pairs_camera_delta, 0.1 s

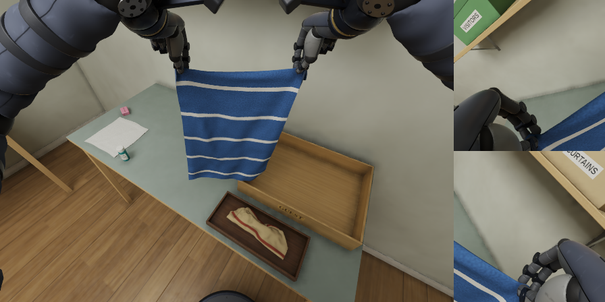R 163 -182 424, 0 48 88, 0 -88 48, 0, tips 20 44 121, 23 59 125, 5 52 122, -10 43 56, -22 42 51. L -100 -183 427, 0 48 87, 0 87 -48, 0, tips 13 -44 122, 24 -56 124, 6 -59 125, -10 -43 56, -22 -42 51. Base. Head 0 49. Camera 803, 0 -66 -75

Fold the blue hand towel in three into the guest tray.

R: position x=+1 y=+1 z=-2 rotation rx=+0.1 ry=+0.0 rz=+0.0 thumb thumb_x=-1 thumb_y=+16 thumb_z=-7 index index_x=-2 index_y=-12 index_z=-5 middle middle_x=+0 middle_y=-5 middle_z=-3 ring ring_x=+0 ring_y=+0 ring_z=+0 little little_x=+1 little_y=-1 little_z=+1 | L: position x=+1 y=+1 z=-2 rotation rx=+0.1 ry=+0.0 rz=+0.0 grip=+1 thumb thumb_x=+4 thumb_y=-18 thumb_z=-8 index index_x=-2 index_y=+9 index_z=-3 middle middle_x=-1 middle_y=+11 middle_z=-5 ring ring_x=+0 ring_y=+0 ring_z=+0 little little_x=+1 little_y=+1 little_z=+1 | base forward=+25 left=+0 turn_left=-0.9
